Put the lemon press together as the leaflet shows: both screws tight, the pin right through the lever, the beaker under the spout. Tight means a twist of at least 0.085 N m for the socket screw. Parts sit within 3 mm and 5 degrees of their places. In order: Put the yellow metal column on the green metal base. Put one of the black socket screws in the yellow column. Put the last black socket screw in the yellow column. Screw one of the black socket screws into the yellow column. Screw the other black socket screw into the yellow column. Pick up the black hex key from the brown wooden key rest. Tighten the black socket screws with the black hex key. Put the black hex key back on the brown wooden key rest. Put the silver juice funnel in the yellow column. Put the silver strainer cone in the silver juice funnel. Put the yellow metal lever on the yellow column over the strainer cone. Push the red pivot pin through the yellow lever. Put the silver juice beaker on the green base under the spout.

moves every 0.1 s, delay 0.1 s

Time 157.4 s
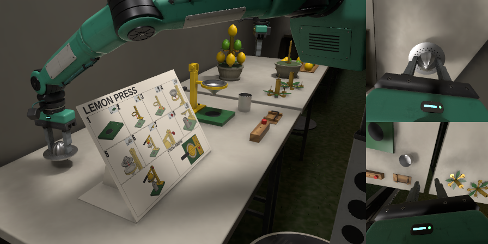C522 R586563610499600500511500599040e676513635 L414607464499600500405500530051e480504417

L546481543500494499500
L546480542500495499500e499488501
L547480541500496500500e498488504
L548481542500496500500
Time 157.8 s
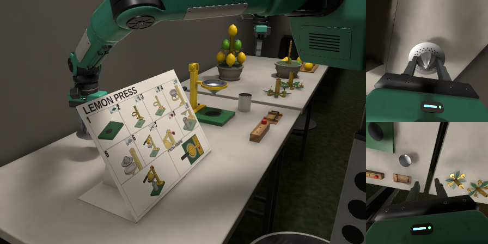C522 R586563610499600500511500599040e676512635 L431600481500600500403500523051e480500415

L548481542500496499500
L549480542501496499500
L548480540500496500500e494494518
Re499501500 L548479539500497500500e493492523
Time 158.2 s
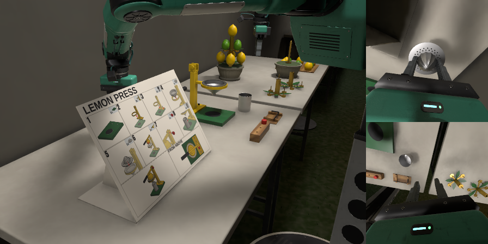C522 R586564610499600500511500599040e676512635 L452592499500600500401500517051e479497418

L549480538500497500500e492494527
L550482538500497500500e493496531
L550482538500497499500e493494535
L549481538500497499500e494494539
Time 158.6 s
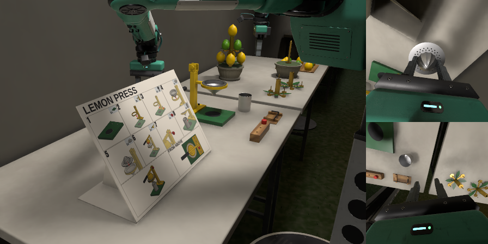C522 R586564610499600500511500599040e676513635 L473584517499600500401499513051e476494429

L550480538500497500500e495492541
L551479537500497500500e497494544
L551479536500497500500e499492546
L552482535501497500500e502493549
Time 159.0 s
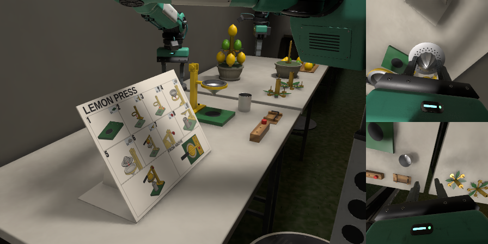C522 R586564610499600500511500599040e676513635 L495576534500600499400500508051e473491446

L552484535501497500500e505494552
L553486534500496499500e508496554
L554488534500497499500e512496556
L553494532500497500500
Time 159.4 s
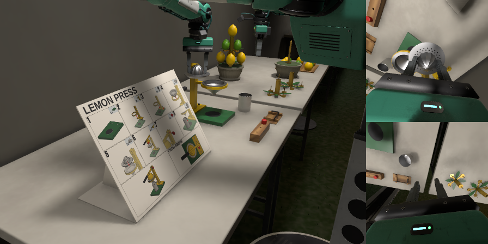C522 R586564610499600500511500599040e676512635 L518569550500600499400500502051e475488468

L544503526
L531512519501499500500
L516518509501499499500
L505519502
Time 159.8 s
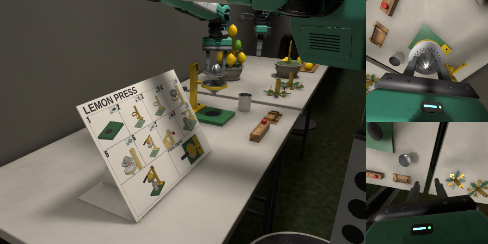C522 R586564610499600500511500599040e676513635 L535572561500600499400500500051e481489488

L500512498
hold
hold
hold
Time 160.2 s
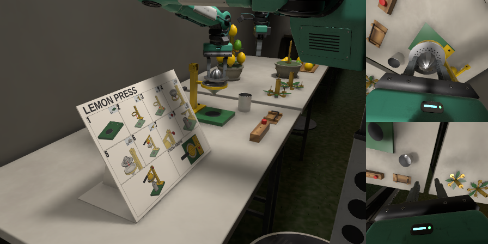C522 R586564610499600500511500599040e676513635 L535577561500600500400500499051e482493490

L500499499
hold
L498500497
hold
hold
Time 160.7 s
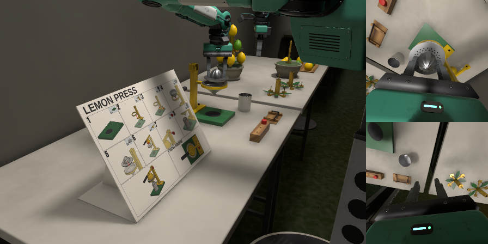C522 R586564610499600500511500599040e676513635 L535577561500600500400500499051e482493490

hold
L498500502500500501500
L496501505
L497501504
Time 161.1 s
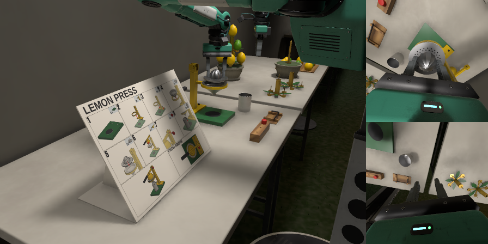C522 R586564610499600500511500599040e676513635 L534577561500600500400500499051e482493490

hold
hold
hold
hold
hold
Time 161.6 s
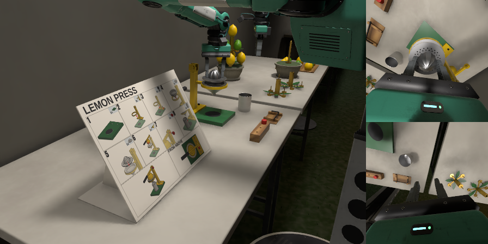C522 R586564610499600500511500599040e676513635 L533578563499600500400499499051e482493491

hold
L500500498
L500502498
L500503498500500499500
L500503499
L500503499
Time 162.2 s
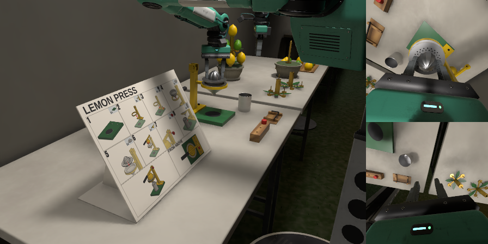C522 R586564610499600500511500599040e676513635 L533579562500600500400500499051e482494491

L500503499
L500504499
L500504499
L500503499
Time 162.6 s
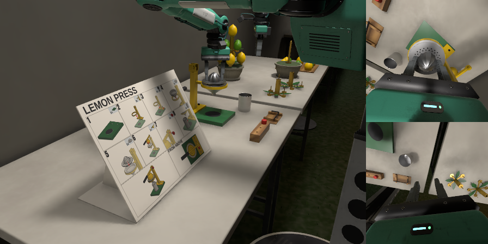C522 R586564610499600500511500599040e676513635 L533581563500600500400500499051e482495491

L500503499
L500503499
hold
L500499499
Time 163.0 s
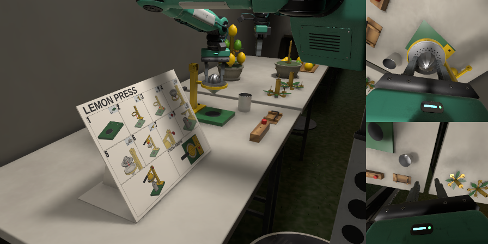C522 R586563610499600500511500599040e676513635 L533582563500600500400500499051e482496491

hold
hold
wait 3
L500499499500500500517
hold
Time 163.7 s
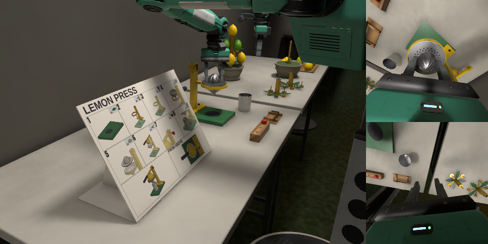C522 R586564610499600500511500599040e676513635 L533582563500600500400500499051e482496491

hold
hold
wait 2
L500496498
L500488498
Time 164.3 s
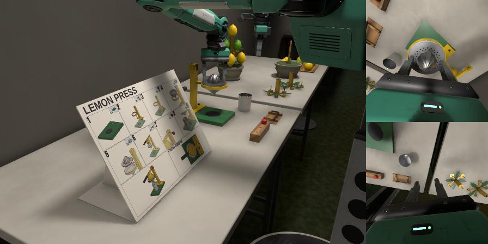C522 R586564610499600500511500599040e676513635 L533582563500600499400500499068e482496491

L501480498
L501474499
L500476504
L500486514
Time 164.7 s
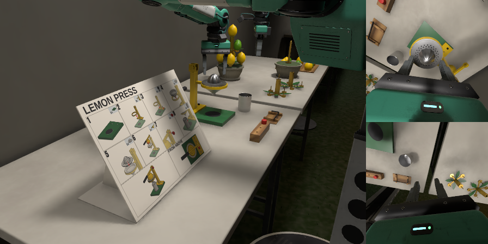C522 R586564610499600500511500599040e676513635 L533573563500600500400500499068e482492490

L497496528501502500500
L491505541503507501500
L482510550505513501472
L472513550506518501500
